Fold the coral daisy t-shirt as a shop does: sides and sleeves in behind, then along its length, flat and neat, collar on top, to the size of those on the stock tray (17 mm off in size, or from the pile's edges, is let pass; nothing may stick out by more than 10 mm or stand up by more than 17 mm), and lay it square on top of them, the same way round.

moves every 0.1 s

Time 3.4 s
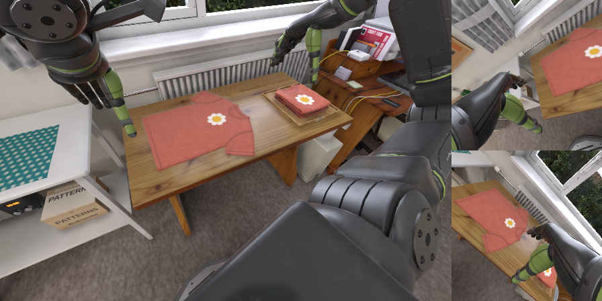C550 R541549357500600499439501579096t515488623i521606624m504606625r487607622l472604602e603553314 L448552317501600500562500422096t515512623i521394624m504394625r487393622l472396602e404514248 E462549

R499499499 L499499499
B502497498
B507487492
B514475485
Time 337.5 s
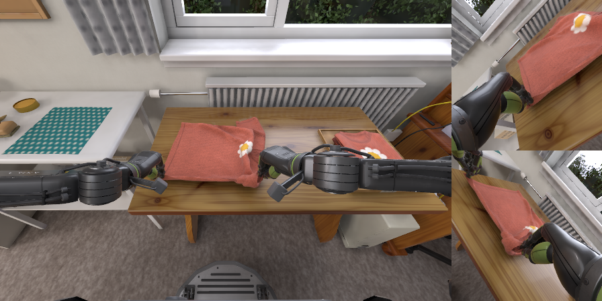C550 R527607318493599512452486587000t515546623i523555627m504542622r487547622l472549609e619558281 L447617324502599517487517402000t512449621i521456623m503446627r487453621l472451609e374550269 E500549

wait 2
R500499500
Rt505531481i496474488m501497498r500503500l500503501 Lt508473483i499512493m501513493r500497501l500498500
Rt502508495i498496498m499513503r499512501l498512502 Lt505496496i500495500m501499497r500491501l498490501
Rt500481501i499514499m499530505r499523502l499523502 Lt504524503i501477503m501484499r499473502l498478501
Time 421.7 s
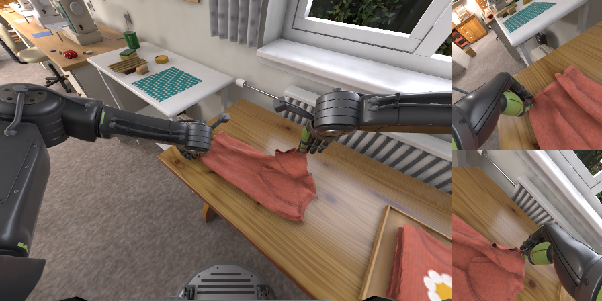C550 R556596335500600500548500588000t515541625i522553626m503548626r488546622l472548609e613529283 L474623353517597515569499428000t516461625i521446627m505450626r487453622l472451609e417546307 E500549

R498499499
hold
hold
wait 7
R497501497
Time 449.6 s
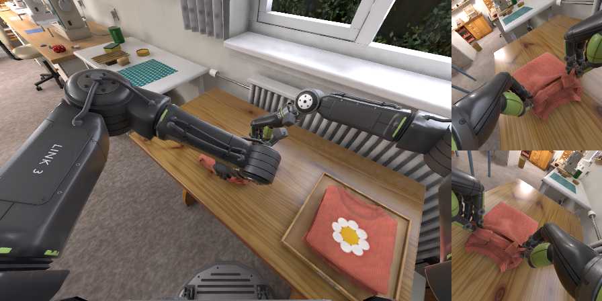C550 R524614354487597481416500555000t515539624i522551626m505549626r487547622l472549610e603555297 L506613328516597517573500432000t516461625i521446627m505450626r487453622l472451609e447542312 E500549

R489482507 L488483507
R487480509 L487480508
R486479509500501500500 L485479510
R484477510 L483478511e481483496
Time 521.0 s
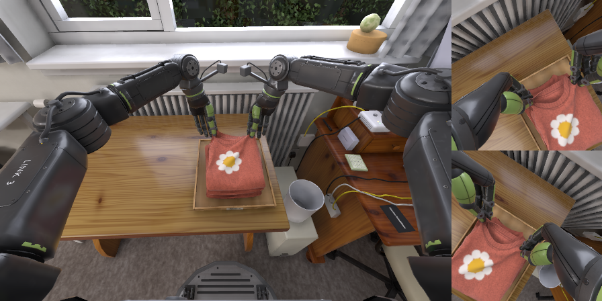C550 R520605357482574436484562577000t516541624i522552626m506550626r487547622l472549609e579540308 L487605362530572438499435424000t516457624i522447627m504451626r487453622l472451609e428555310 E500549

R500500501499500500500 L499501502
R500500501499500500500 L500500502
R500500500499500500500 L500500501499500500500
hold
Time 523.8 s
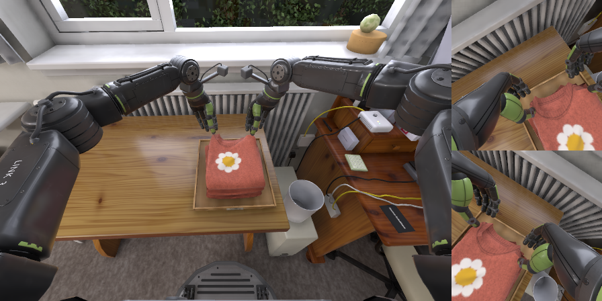C550 R520606364481585451483546587032t515523625i521570625m504571625r488571622l472573609e582538307 L487606368528584453499452412033t515477624i521430625m504429625r487429622l473427609e424553309 E500549

R500499507506500501500e500498500 L499499506507500500500
R500497508506500501500e500497500 L500498505508500500500
R500498507506500500500 L499500504507499501500
R500499506505500500500 L499499503506499501500
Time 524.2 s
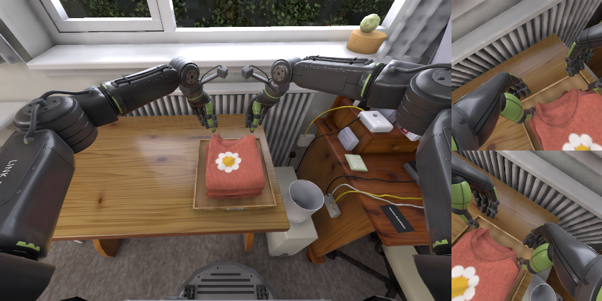C550 R520605368480589459483538591032t515523625i521570625m504571625r488571622l472573609e583538307 L486607372527589463500462408033t515477624i521430625m504429625r487429622l473427609e422553309 E500549

R501498505504500500500 L499496501505500500500
R501495504 L499494500
R500491503 L499491500
R500488503 L499488500
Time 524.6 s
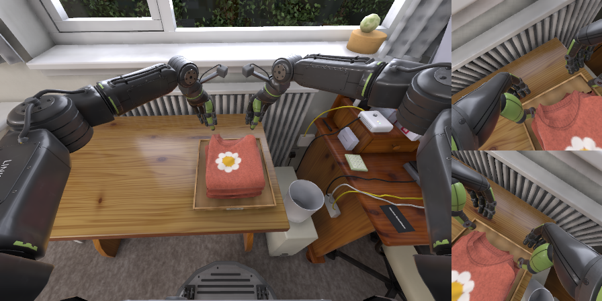C550 R520604371480591463483534592032t515523625i521570625m504571625r488571622l472573609e583537307 L486605373527591467500466406033t515477624i521430625m504429625r487429622l473427609e421552308 E500549

R500487503 L499486500
R501487502 L499486500
R501487501 L499487499
R501488500 L499488499
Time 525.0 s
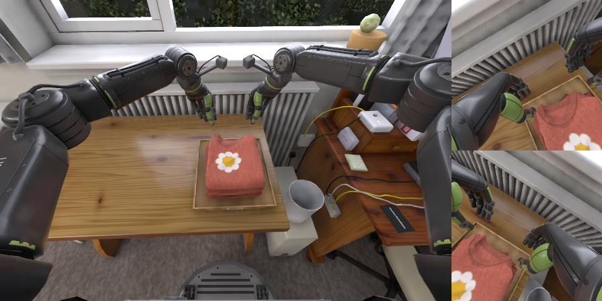C550 R520599372480591463483534592032t515523625i521570625m504571625r488571622l472573609e582536307 L486599373527591467500466406033t515477624i521430625m504429625r487429622l473427609e421550308 E500549

R500490499 L499490499
L500494499
hold
R500499499
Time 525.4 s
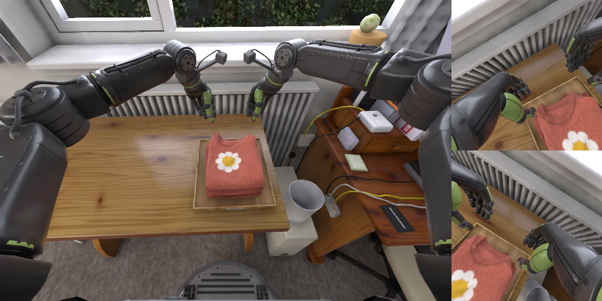C550 R520596372480591463483534592032t515523625i521570625m504571625r488571622l472573609e582535306 L486597373527590467500466406033t515477624i521430625m504429625r487429622l473427609e421549308 E500549

hold
Rt500494500i500506500m500505500r500506500l500506500 L499499498
R499499497501501499500t500489500i500512500m500511500r500511500l501509500 L496498497500501500500
R499499495501502498500t500490500i500510500r500510500 L492498496
R499498493500503497500l500505500 L488497494500502500500
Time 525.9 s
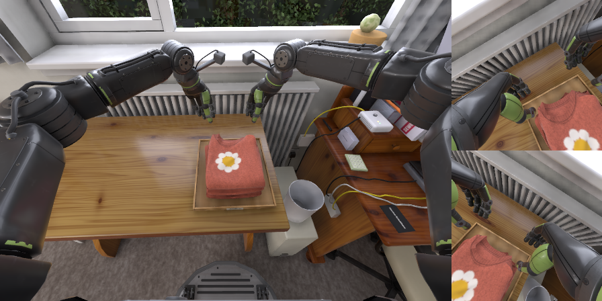C550 R520596371481591464484534593051t515514625i521580625m504580625r488581622l473581609e582534306 L484596372527590467499466406033t515477624i521430625m504429625r487429622l473427609e419549308 E500549

R499498492500504496500l500503500 L486496493
R498499491500504495500e494489499 L484496493500502500500
R497499490500504495500l500501500 L483495493500503500500
R496498489500504494500 L482495492500503500500
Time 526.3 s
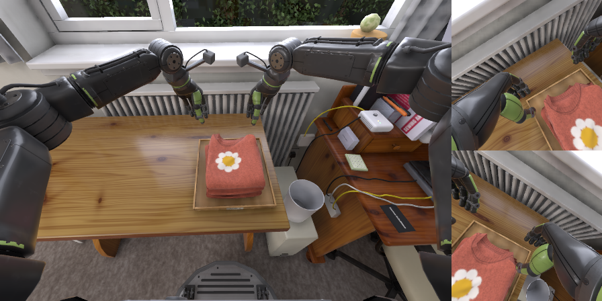C550 R520596368484592464492535593054t515512625i521581625m504582625r488582622l473584609e581529305 L478595370526591466497466406033t515477624i521430625m504429625r487429622l473427609e413548305 E500549

R497498489500505494500 L481495491500502500500e483497492
R498499489499505494500 L481496491500503500500e484498492
R498498490500505494500 L481495491500503500500e485498492
R498500489500504494500 L482496491500503500500
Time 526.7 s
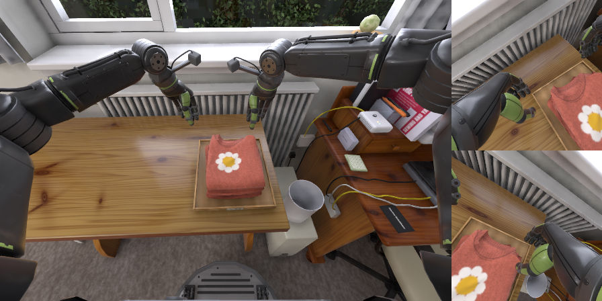C550 R519597364491593465503535594055t515512625i521581625m504582625r488582622l473584609e578525305 L469594366524591465492466406033t515477624i521430625m504429625r487429622l473427609e406548301 E500549

R498497490500504495500 L483494492500503500500
R499499491500504495500 L485496493
R499499492500504495500 L486497494500502500500
R499499493500503496500 L489496494
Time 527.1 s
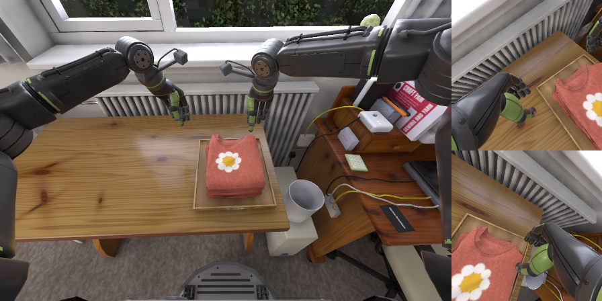C550 R519596360496594466512534593055t515512625i521581625m504582625r488582622l473584609e576521304 L462592363523591464489466407033t515477624i521430625m504429625r487429622l473427609e400548298 E500549

R499499494500502497500 L491496495500501500500
R500499496 L496497497
L499499498
hold
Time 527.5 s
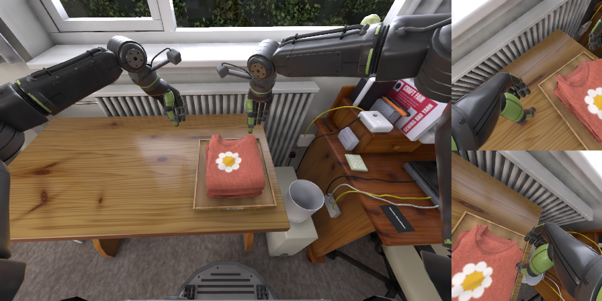C550 R519596359498594466514534593055t515512625i521581625m504582625r488582622l473584609e575520304 L459592362523591464488466407033t515477624i521430625m504429625r487429622l473427609e398548297 E500549

hold
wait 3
L502498499
hold
hold
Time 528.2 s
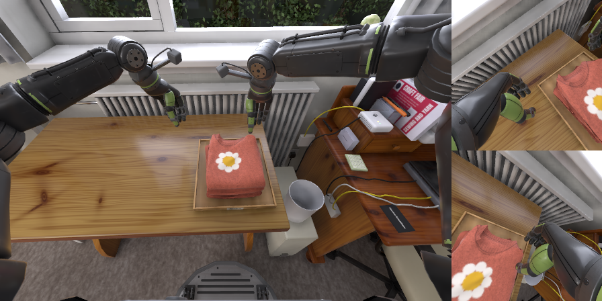C550 R519596359498594466514534593055t515512625i521581625m504582625r488582622l473584609e575520304 L460592362523590464488466407033t515477624i521430625m504429625r487429622l473427609e398548297 E500549

hold
R500500498
R499501496
R499503495
R499504494
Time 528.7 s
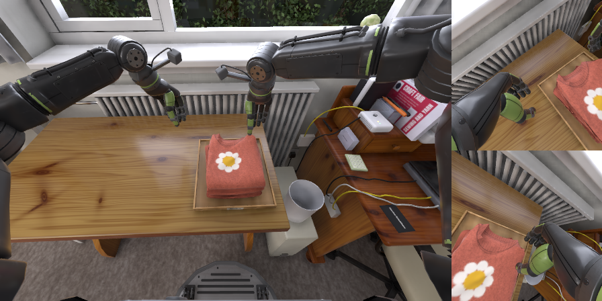C550 R518597358498594466514534593055t515512625i521581625m504582625r488582622l473584609e575520304 L460591362523591464488466407033t515477624i521430625m504429625r487429622l473427609e398548297 E500549

R499504493
R499504493
R499505492
R499506492
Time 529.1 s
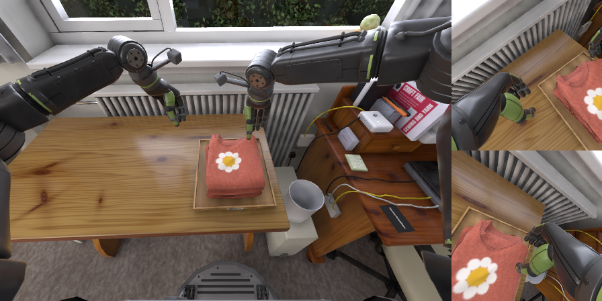C550 R518600355498594466514534593055t515512625i521581625m504582625r488582622l473584609e575520304 L460591362523591464488466407033t515477624i521430625m504429625r487429622l473427609e398548297 E500549

R499505492
R499505492
R499505493
R499506493
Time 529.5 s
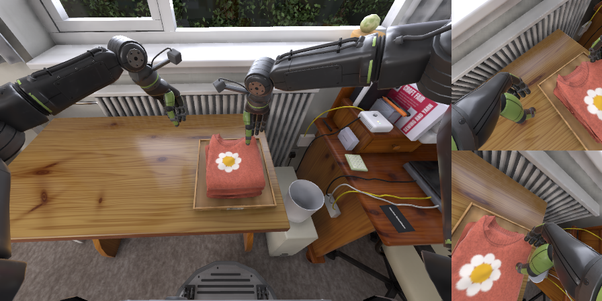C550 R517602352498594466514534593055t515512625i521581625m504582625r488582622l473584609e576521304 L460591362523591464488466407033t515477624i521430625m504429625r487429622l473427609e398548297 E500549

R500506495
R500505496
R500504496
R500504497e498499500
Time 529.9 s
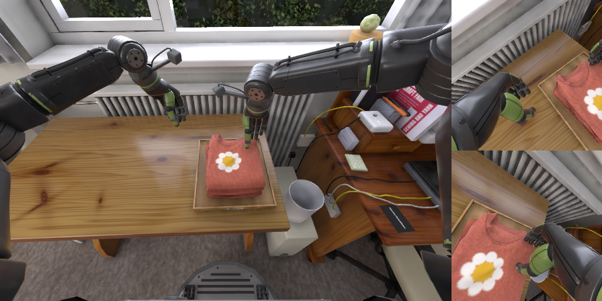C550 R517605350498594466514534593055t515512625i521581625m504582625r488582622l473584609e576521304 L460592362523591464488466407033t515477624i521430625m504429625r487429622l473427609e398548297 E500549

R501502498
hold
hold
R500500499
R500501499
